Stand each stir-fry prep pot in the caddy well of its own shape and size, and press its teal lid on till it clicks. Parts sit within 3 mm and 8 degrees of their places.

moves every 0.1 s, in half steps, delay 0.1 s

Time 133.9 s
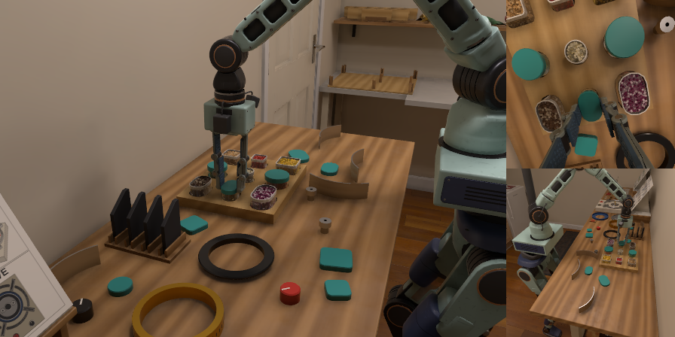C524 R489608471499600500594501465037e559486458

R498494500
R498488500
hold
hold
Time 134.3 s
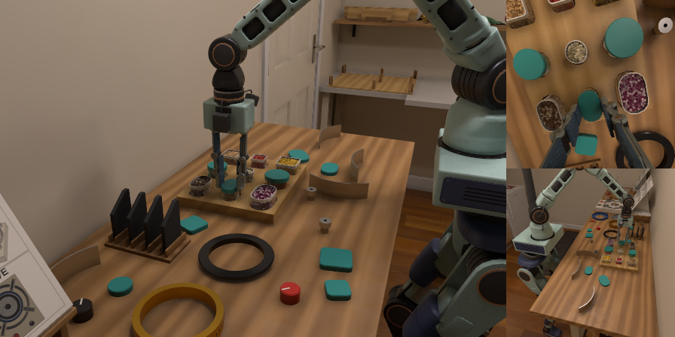C524 R489606471500600500594500465037e560485458

hold
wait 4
R500506500
R500512500
R500510500
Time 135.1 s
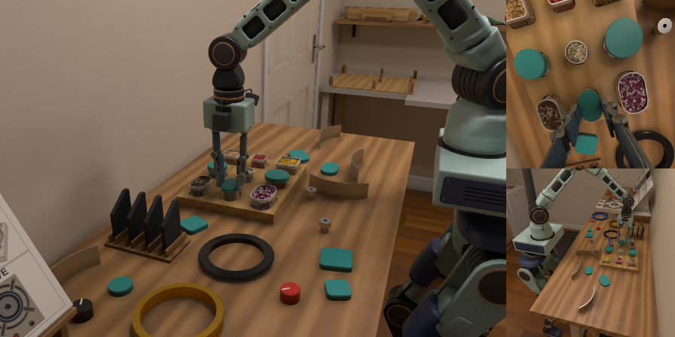C524 R489607471500600500594500465037e559485458

R500504500
hold
hold
R500502500500500500514
R500502500500500500513
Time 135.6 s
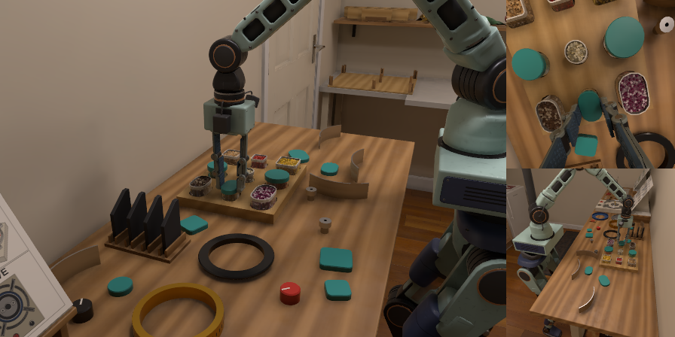C524 R489608471499600500594501465037e559485458

hold
hold
hold
hold
R500480500
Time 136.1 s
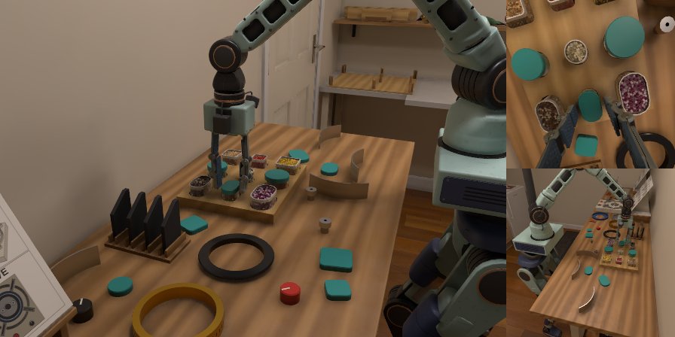C524 R489608471499600500594501465050e559486458

R502462502
R513460521500496500500
R528470545500490498500
R539488568500486498500
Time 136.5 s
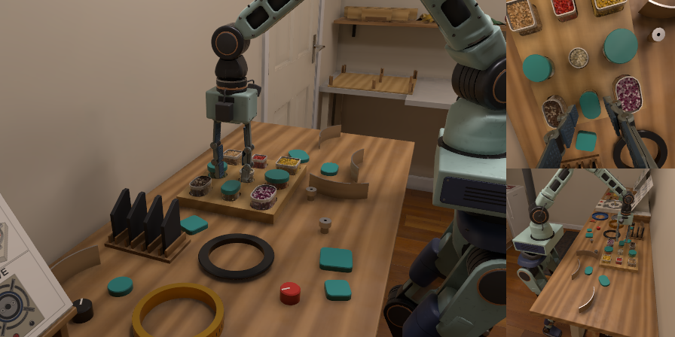C524 R492600476500600500595500469050e564481460

R547502579500484500500
R551504582500484500500
R551500580500484500500
R550498578502482500500
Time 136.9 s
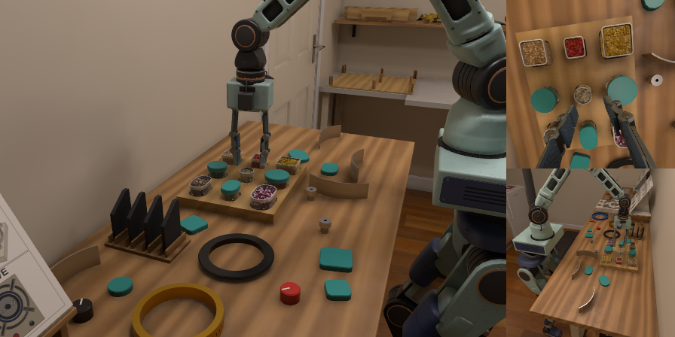C524 R501601491499600500598501479050e567477467

R548500576502484498500
R547502583500484498500
R547504585500482500500
R549504580500482500500
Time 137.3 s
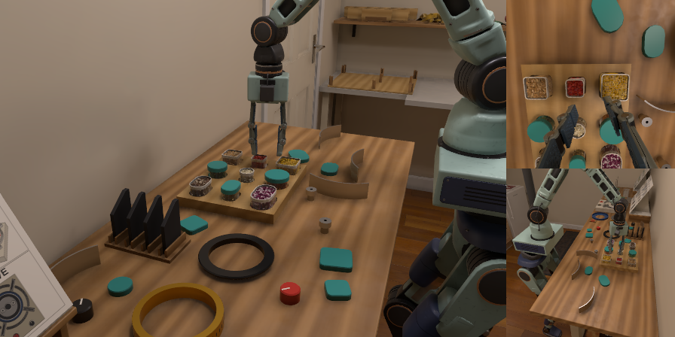C524 R512601509500600500600500492050e572474475

R550504574502484498500
R550502576502484498500
R548500576500484500500
R548500578500484500500
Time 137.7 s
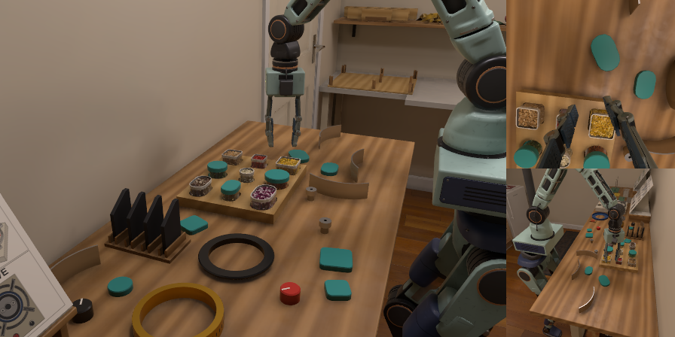C524 R523601525500600500600500505050e575473484

R549504582502482500500
R544512577502484500500
R539520566500486500500
R525540539
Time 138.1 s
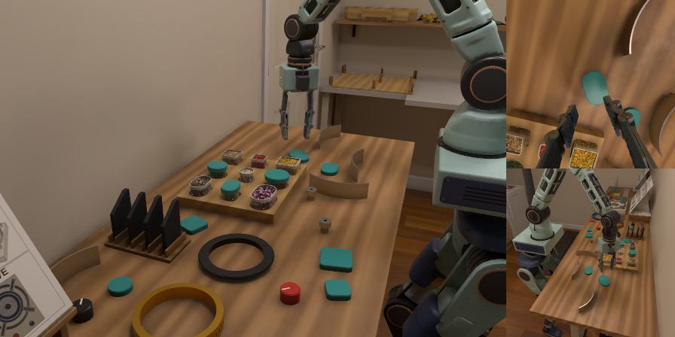C524 R534604544499600500598501519050e578474495

R510554513
R502552500502500498500
R502538500
R502520500
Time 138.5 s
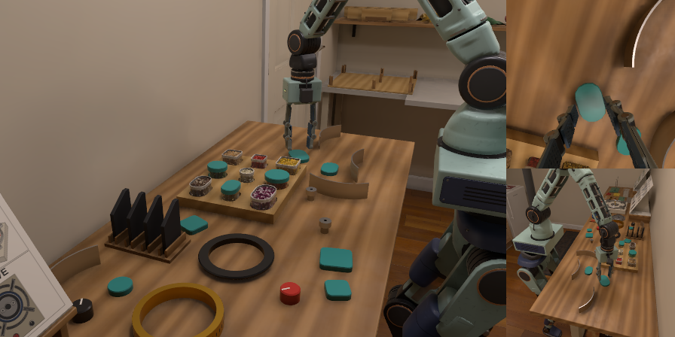C524 R535613546500600500598500520050e574478499

R500506500
hold
hold
R500502498500500500517
R500504498
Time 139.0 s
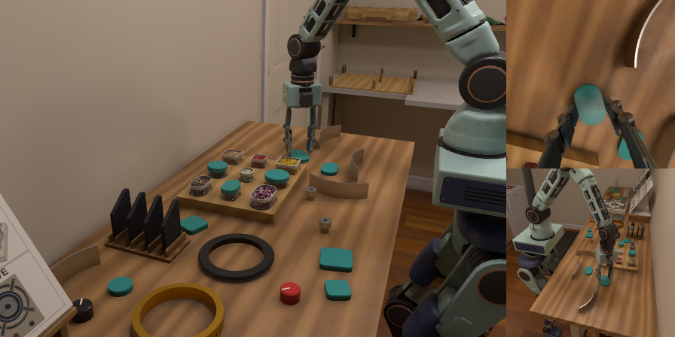C524 R535615546500600500598500520050e573479500

R498506498
R498508498
R500510498
R500510500
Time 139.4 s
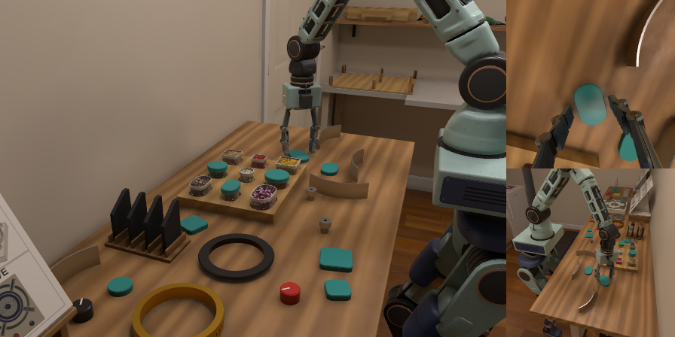C524 R535616545500600500598500520067e572480500

R500508500
R500508500
R500508500
R500508500500500502500
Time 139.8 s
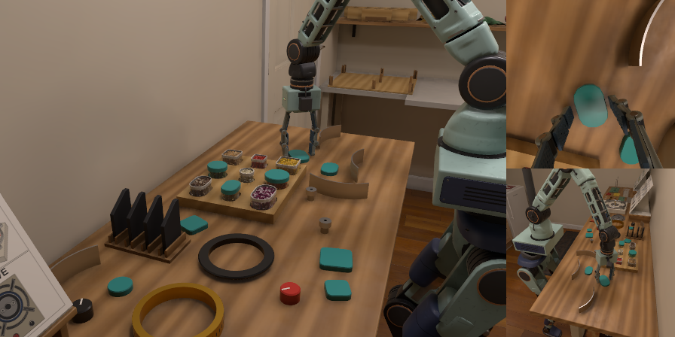C524 R535618545500600500598500520067e571481501

hold
R500502502
hold
hold
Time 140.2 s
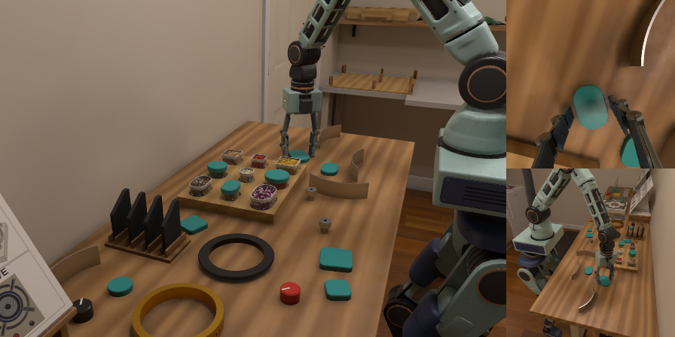C524 R535619546499600500598500520067e571481502

hold
R500500498500500500460
R500500500500500500460
R500500500500500500460
R500500500500500500460
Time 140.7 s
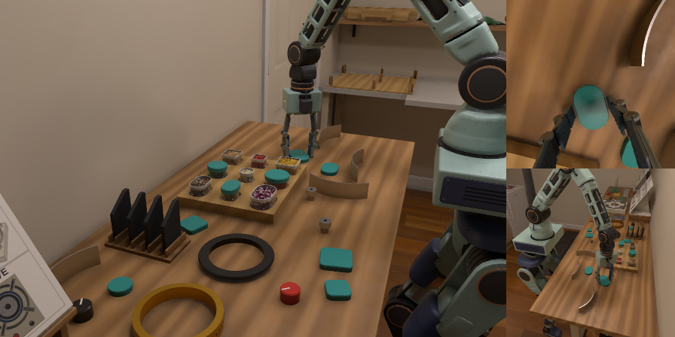C524 R535619545499600500598500520055e571481502

R500500500500500500490
R500500500500500500490
R500500500500500500490
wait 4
R500480500
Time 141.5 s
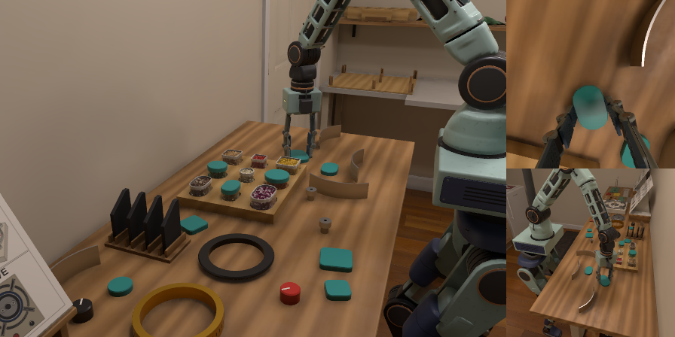C524 R535619545499600500598501520052e571481502

R500458498
R501432496
R501420490
R492436469500506498500
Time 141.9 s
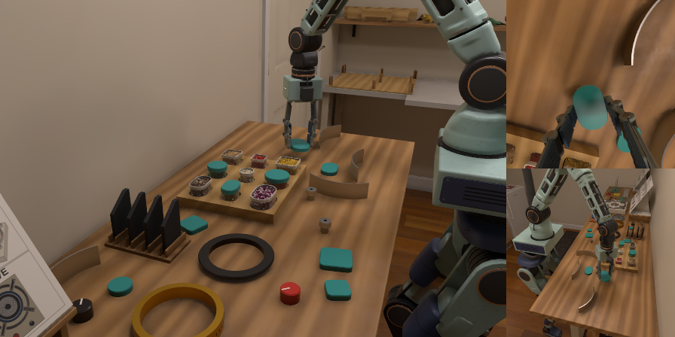C524 R535606544499600500598501520052e577475496

R483462448500510498500
R474482425500514498500
R473492415500516500500
R468498411498518500500
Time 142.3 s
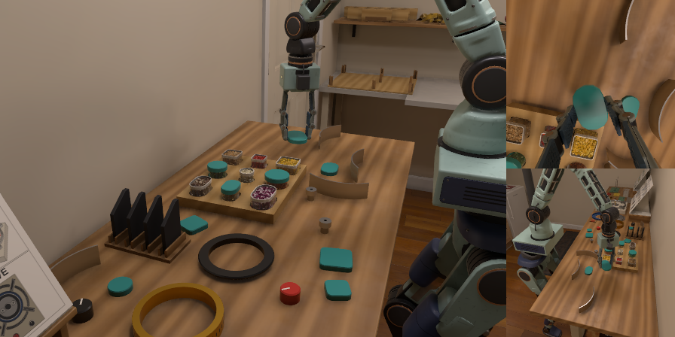C524 R530600530500600501600500510052e580471486

R465500414498518500500
R469500413498518500500
R470500409500518500500
R472500405500518500500
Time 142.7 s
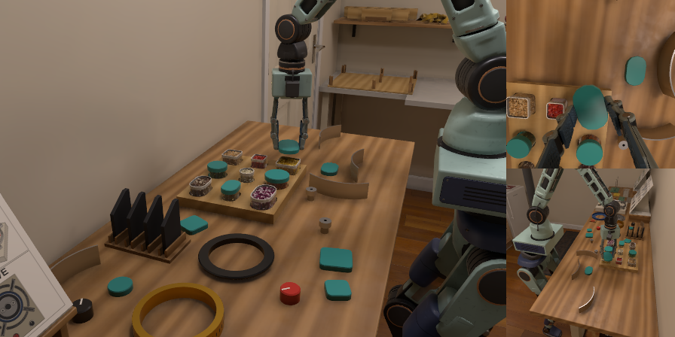C524 R524600513500600501600500497052e579470480

R470500405498518500500
R470496407498518500500
R470494411498516500500
R469496413500516500500
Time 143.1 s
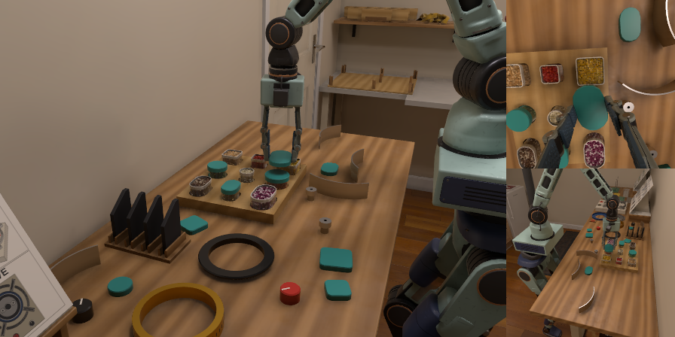C524 R518600492500600501599500484052e579470471

R467496414500518500500
R469496413498518500500
R471498415498516500500
R475508433498512500500
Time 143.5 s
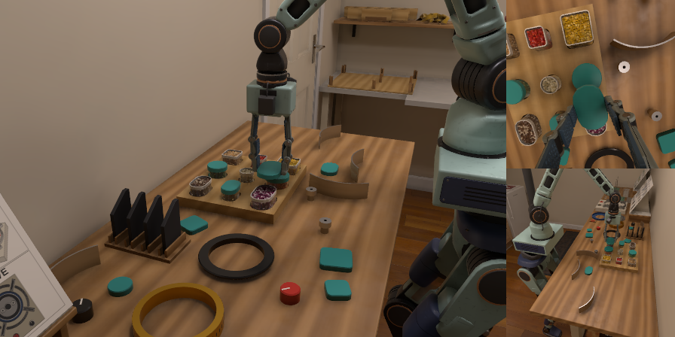C524 R510599471500600501595500469052e576472460

R482520454500510500500
R489528479
R498532496
R500520502
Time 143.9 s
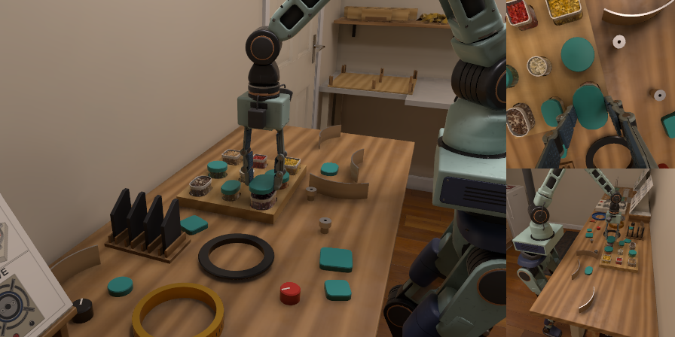C524 R507603465501600501594499465052e573475457

R500508502
hold
hold
hold
R502502500
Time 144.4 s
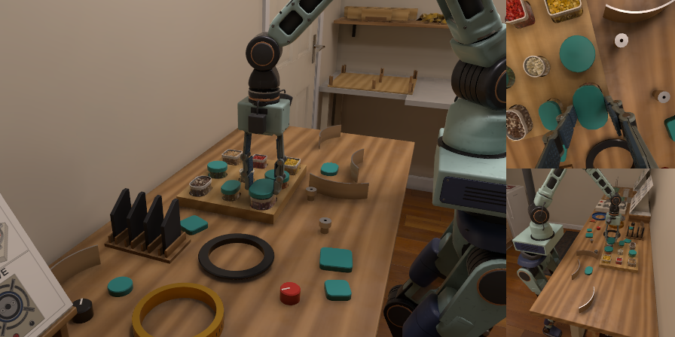C524 R507605465500600500594500465052e572476457

R502504500
R502506500498500502500
R502506500
R500506500
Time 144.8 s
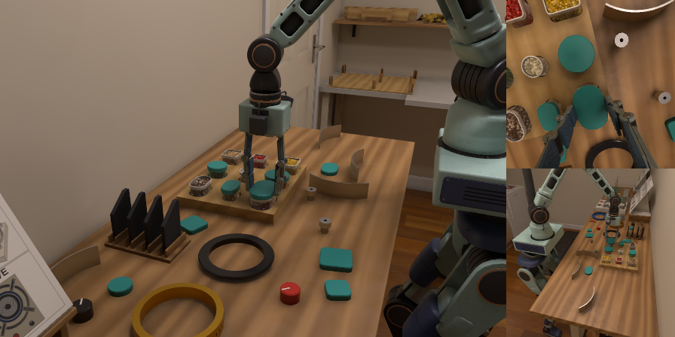C524 R508606465500600500594500465052e572476457

R500506498
R500506498
R500504500
R500504500
